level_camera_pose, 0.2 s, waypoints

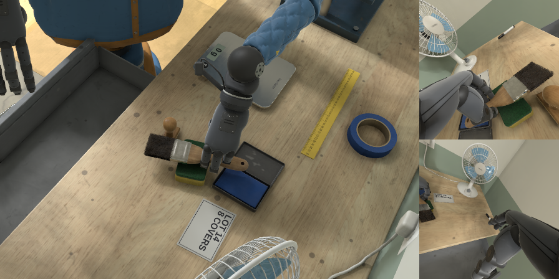R -263 727 630, 0 100 0, 23 0 -97, 96, tips 17 -13 122, 29 106 124, 6 107 125, -18 107 121. L 95 958 592, -4 100 1, 22 0 98, 18, tips 17 -28 123, 25 -63 124, 6 -61 125, -14 -43 56. Camera 1168, 8 83 55, 100 -9 0
R434682408500600500523500403096t500500500i500500500m500500500r500500500 L524739398496600501522500598018t500500500i500500500m500500500r500500500

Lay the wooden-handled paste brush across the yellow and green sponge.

L524740398496600501522500598003t501487496i500506498m500507497
